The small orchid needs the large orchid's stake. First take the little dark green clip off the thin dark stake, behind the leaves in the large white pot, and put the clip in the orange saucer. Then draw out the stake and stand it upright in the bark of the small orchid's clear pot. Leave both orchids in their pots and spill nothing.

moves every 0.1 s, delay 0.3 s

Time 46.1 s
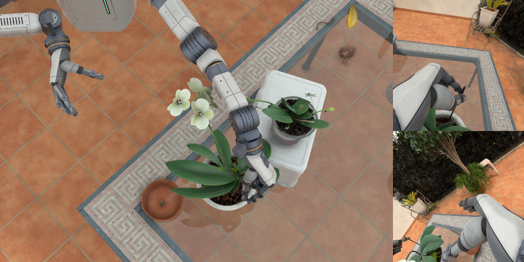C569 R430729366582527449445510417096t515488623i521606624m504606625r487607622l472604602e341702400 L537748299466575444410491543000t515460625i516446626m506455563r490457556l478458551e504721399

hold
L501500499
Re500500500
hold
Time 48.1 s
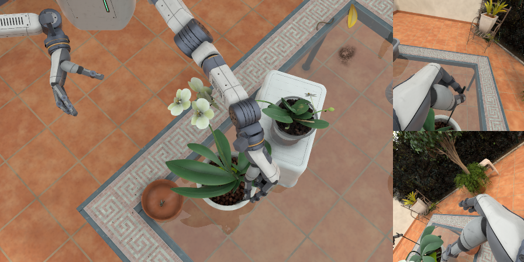C569 R430729366582527449445510417096t515488623i521606624m504606625r487607622l472604602e341702399 L537739298467574441409493541000t515460625i516446626m506455563r490457556l478458551e501713397

hold
hold
hold
hold
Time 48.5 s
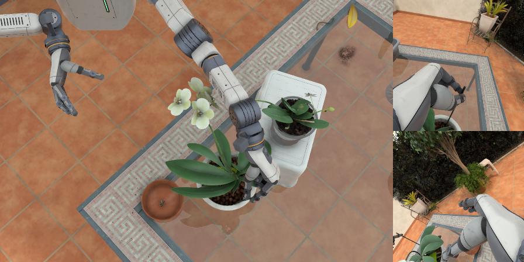C569 R430729366582527449445510417096t515488623i521606624m504606625r487607622l472604602e341702399 L537739298467574441409493541000t515460625i516446626m506455563r490457556l478458551e501713397

hold
hold
hold
hold
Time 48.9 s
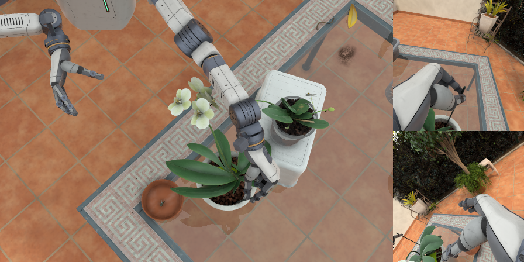C569 R430729366582527449445510417096t515488623i521606624m504606625r487607622l472604602e341702399 L537739298467574441409493541000t515460625i516446626m506455563r490457556l478458551e501713397

hold
hold
hold
hold
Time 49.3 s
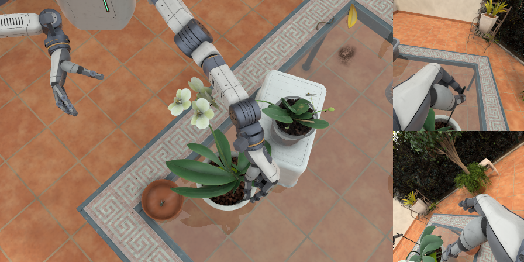C569 R430729366582527449445510417096t515488623i521606624m504606625r487607622l472604602e341702399 L537739298467574441409493541000t515460625i516446626m506455563r490457556l478458551e501713397

hold
Re499504502 L499488503499499499500
L498476506497498499500
L498466509497497499500
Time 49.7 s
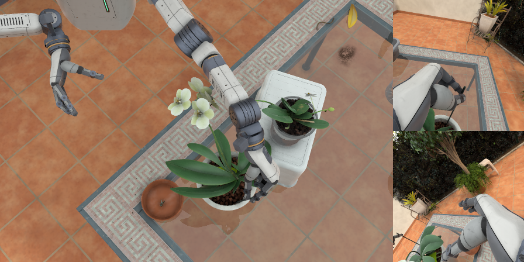C569 R430729366582527449445510417096t515488623i521606624m504606625r487607622l472604602e341702399 L537739298467574441409493541000t515460625i516446626m506455563r490457556l478458551e501713397

L497459509496496499500
L496456510496496499500
L497458510496497499500
L497457510496497499500
